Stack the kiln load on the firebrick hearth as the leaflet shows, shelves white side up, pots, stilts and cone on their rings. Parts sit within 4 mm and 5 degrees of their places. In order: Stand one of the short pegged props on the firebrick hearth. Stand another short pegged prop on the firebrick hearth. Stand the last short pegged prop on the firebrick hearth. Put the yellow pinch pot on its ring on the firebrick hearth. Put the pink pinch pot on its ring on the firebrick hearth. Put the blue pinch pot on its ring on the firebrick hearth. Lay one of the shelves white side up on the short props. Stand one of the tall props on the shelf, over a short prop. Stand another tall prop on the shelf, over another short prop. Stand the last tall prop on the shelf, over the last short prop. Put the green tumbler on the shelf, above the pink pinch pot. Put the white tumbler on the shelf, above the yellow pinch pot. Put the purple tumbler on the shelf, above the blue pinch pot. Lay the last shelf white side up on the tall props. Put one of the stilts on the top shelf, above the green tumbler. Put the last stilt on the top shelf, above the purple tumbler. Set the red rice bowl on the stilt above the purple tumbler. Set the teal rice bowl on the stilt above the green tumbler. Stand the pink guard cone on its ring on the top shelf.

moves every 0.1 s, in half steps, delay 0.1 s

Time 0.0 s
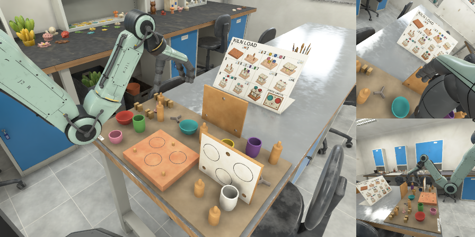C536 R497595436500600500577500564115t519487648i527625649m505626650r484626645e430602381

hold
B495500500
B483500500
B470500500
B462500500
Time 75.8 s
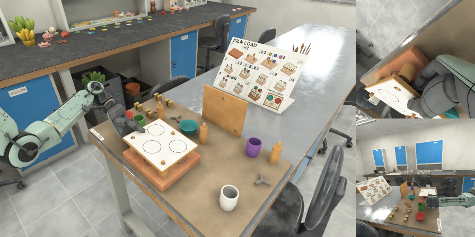C536 R469634407586495449505600497004t519544648i529566649m509567649r487552567e388609363

R500502500512500519500
R500502500509500518500
R500500500506502513500
hold
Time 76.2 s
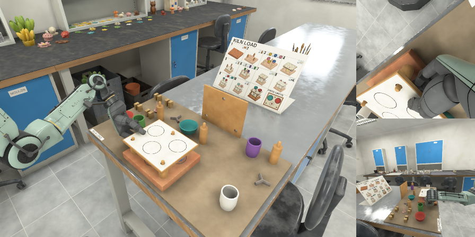C536 R469635408586511450490599505004t519545648i529568650m509568650r487552567e389608363

R500498500501500502500t503529488i498482493
hold
hold
R499502498503500503500t502526489i496483493m498487493
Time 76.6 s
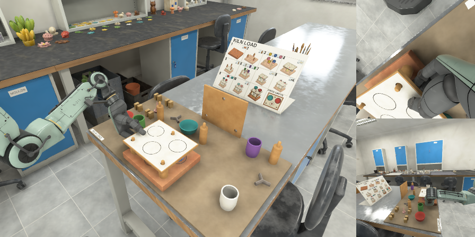C536 R469635408585513450489599506004t519545648i531568650m509568650r487552567e389608363

Rt501512496i498492497m499494497
Rt499500500i499500500m500500501
Rt500499500i500501500m500501500
hold
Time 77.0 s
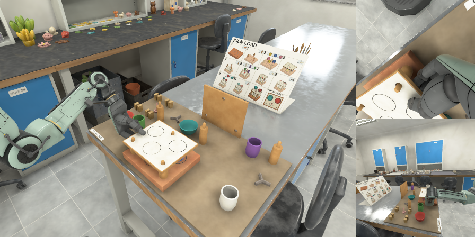C536 R469635408585515450487599507005t519544648i531569650m509569650r487552567e389609362

Rt500500499i500501500m500501499
Rt500499499i500502499m500502499
Rt500495500i500506499m500506499r500499502
Rt500493501r500498506
Rt500495501i500503500m499503500r500497508
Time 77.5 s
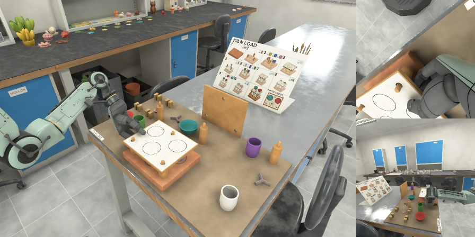C536 R469635407585515450487599507011t519542648i531572650m509572650r487551568e389609362

Rt500498501r500498508
Rr500499506
Ri499500500r500500504
hold
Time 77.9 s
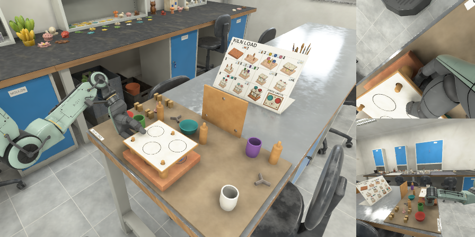C536 R469635407585515450487599507019t519537649i531575650m508575650r487548577e389609362

hold
R486500508r500500501
R470500519t500498500i500502500m500502500
R459496524t500495500i500505500m500505500
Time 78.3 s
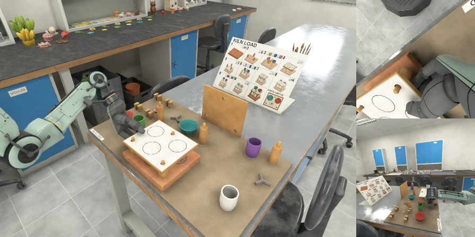C536 R465635409585515450487599507020t519537649i530575650m508575650r487548580e388608363

R457486525t500492500i500508500m500508500
R465460529506502500500t500491500i500509500m500509500
R479434535513502502500
R503434545522504504500
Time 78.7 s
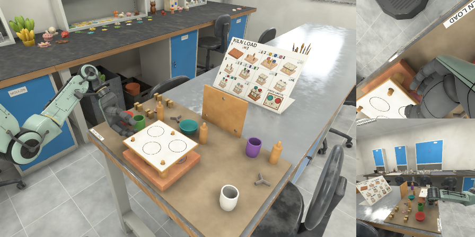C536 R458629415585516450487599511037t519528649i530584650m508584650r487549580e388608365

R525448551530504504500
R542464550535504504500
R548478544535506506500
R553486539535506506500
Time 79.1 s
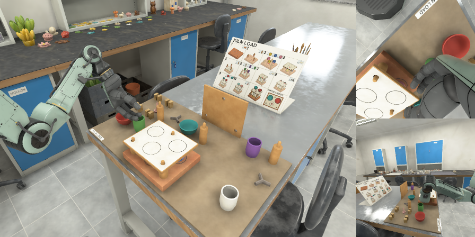C536 R465619427582533453484592537040t519526649i530586650m508586650r487549580e394605375

R556490536535506506500
R562492534534506509500
R565492531534506511500
R571490527532508511500
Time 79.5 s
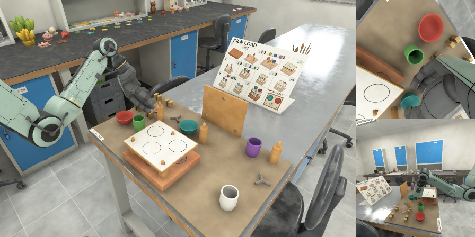C536 R477618434577548459481580557040t519526649i530586650m508586650r487549580e400603378

R575486522531510514500
R579480514528512519500
R581476507525514522500
R580474497522514525500
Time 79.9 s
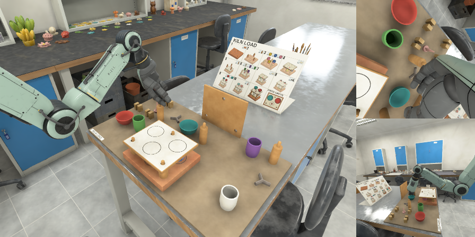C536 R493615439567565464479563575040t519526649i530586650m508586650r487549580e412597382

R576474488520514525500
R571478479519514528500
R564484471517512528500
R559492468519512528500
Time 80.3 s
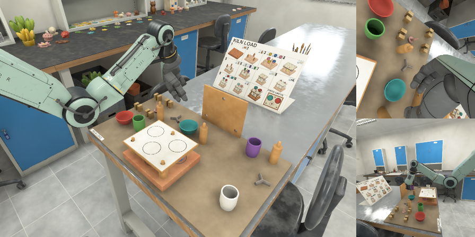C536 R508611436547582468476546585040t519526649i530586650m508586650r487549580e430588384

R553500468519512528500
R549508467521510527500
R546514464522510527500
R543522462522512527500
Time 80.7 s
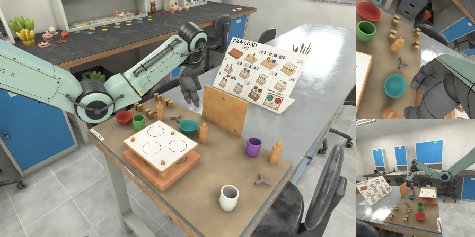C536 R519612429526594478476528593041t519526649i530586650m508586650r487549580e444580379

R541526463522510525500
R537530464523510522500
R530532468522510519500
R520532475517508514500
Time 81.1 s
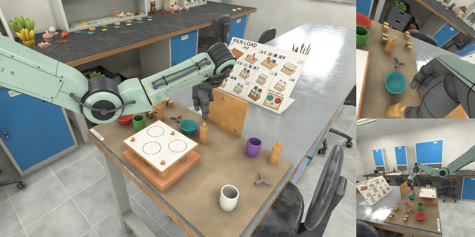C536 R528619421504600495481505598041t519526649i530586650m508586650r487549580e455573369

R512528484510504507500
R505516494505502503500
R500504500
hold
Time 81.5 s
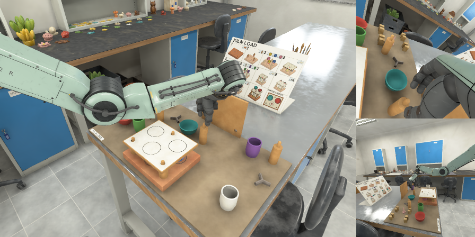C536 R529623419500600500483500599041t519526649i530586650m508586650r487549580e457571366

hold
R500512500
R500526500
R500536500
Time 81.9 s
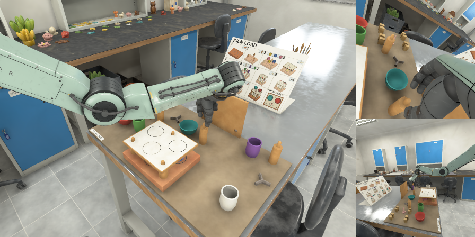C536 R529626419500600500483500599041t519526649i530586650m508586650r487549580e457572366

R500540500
R500544500
R498542501t501504500i500499500m500498500
R498534501t501507500i500496500m500495500
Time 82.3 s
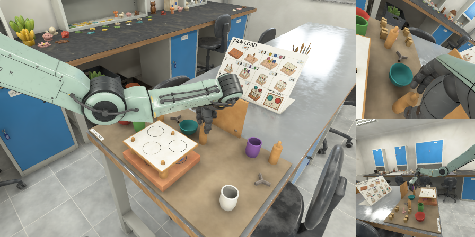C536 R529635419500600500483500599040t519527649i530586650m508586650r487549580e457571366

R500526500
R500514500499498498500t500505500i500496500m500495500
Rt499500500i500496500m500495500
Rt500499500i500496500m500495500
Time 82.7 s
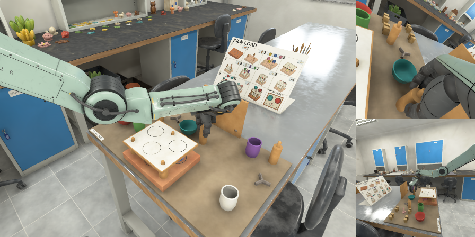C536 R529639419500600500482500598029t520533649i530581650m508580650r487549580e458571366

Ri500496500m500495500
Ri500496501m500501500
Ri500496501
Rt500502500i501500500m500499500
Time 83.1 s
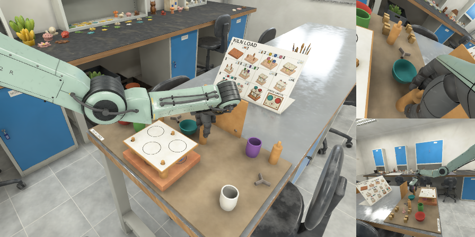C536 R529639420500600500482500598028t520531649i531577650m508578650r487549580e457571366

Rt500506499i500499499m500496499r500500499
R500498500t500508498i499498498m500495499r500500496
R500484500498502501500i499497499
R500466500498504501500t500508498i499496499m499496499r500500496
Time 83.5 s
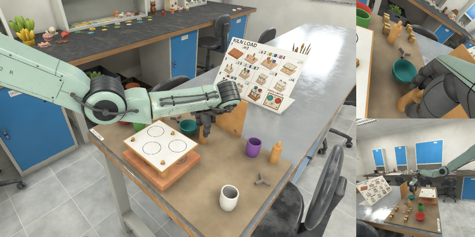C536 R529639419500600500482500598025t520533649i531577650m509577650r487549577e457571366

R500448500497512503500r500500497
R498436499493522506500m500495498r500500497
R491436498493530504500t501509498m500495498r500500497
R484442496493532504500t501510498i499495499r500501497
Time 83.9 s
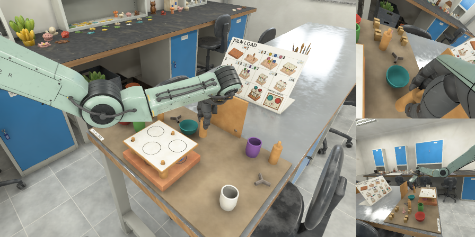C536 R528625419497600496498504600025t519533649i530577650m508577650r487549573e454576366

R477446494494532502500m500495498r500501497
R473448493497532497500r500501497
R464454492499532496500r500501497
R459456489500532494500
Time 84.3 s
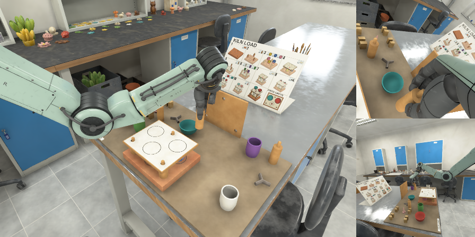C536 R523615418497600494520506598025t520533649i530577650m508577650r487550570e447582365

R455460488502532493500
R453464489502532493500r500501499
R454474486503532495500
R453482482503532497500
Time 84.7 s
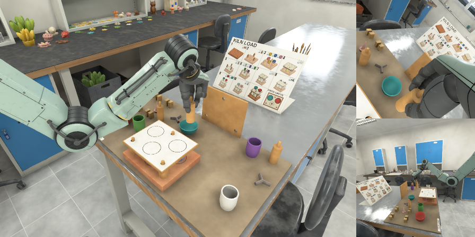C536 R513606415502600496545502589025t520533649i530577650m508577650r487551568e436592363

R455492480502532499500
R458502477502534499500
R462514478502532501500
R465522479503528503500
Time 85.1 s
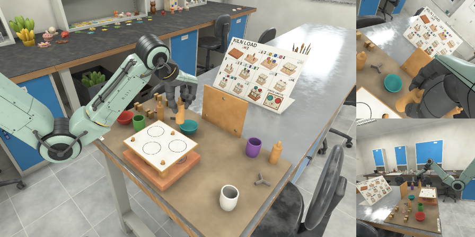C536 R503606410502600499568499573025t520533649i530577650m508577650r487551567e421601360

R475526485501522504500
R485528490501514504500
R494520495501506502500
R499508498
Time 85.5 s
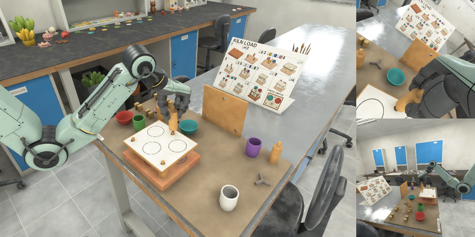C536 R498611407500600500576500564025t520533649i530577650m508577650r487551567e414604358

hold
hold
R498506501
R498514501
R500516500
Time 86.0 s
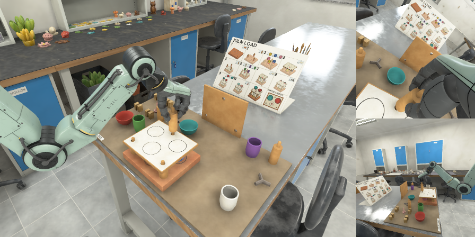C536 R499612407500600500576500565025t520533649i530577650m508577650r487551567e413604357

R500516500
R500516500
R500514500
R500508500
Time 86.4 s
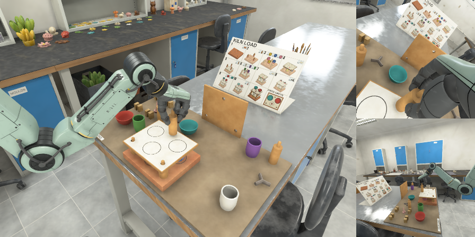C536 R499616407500600500576500565025t520533649i530577650m508577650r487551567e411605357

hold
hold
R499500498t500507499i500496499m500496499
Rt500502500i500499500m500499500
Rt500499500i500501500m500501500
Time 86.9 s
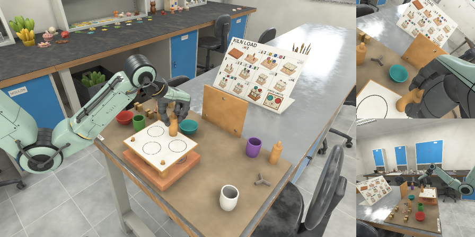C536 R499617407500600500576500565025t520533649i530577650m508577650r487551567e411605356

hold
Rt500499500i500501500m500501500
Ri500501500m500501500
Rt500497500i500503500m500503500
Rt500494500i500508500m500507500r500499503
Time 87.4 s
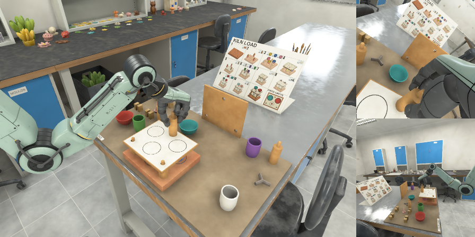C536 R499617407500600500576500565029t520531649i531579650m508579650r487551567e411605356

Rt500496500i500506500r500498507
Rr500498509
Rt500501500r500498508
Rr500499505
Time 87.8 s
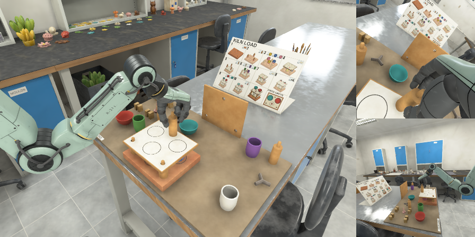C536 R499617407500600500576500565040t519526649i531585650m508585650r487549575e411605356

Rr500500503
hold
Rr500500501
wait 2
R500482500
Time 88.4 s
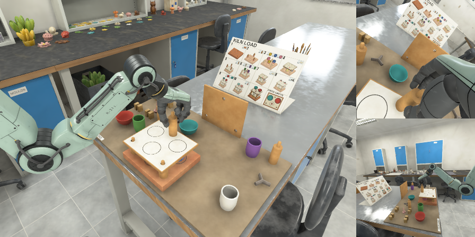C536 R499617407500600500576500565039t519527649i531585650m508585650r487548579e411605356

R500460500t500499500
R499432502i500501500m500501500
R491418513499500498500
R473434543498500499500
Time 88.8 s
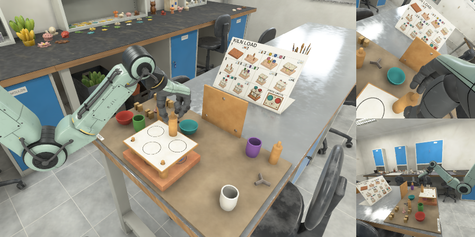C536 R498606408501600500576499565040t519527649i531585650m508586650r487548580e417602360

R452466572496498499500
R447500589
R453522595498502501500
R473538593501512502500
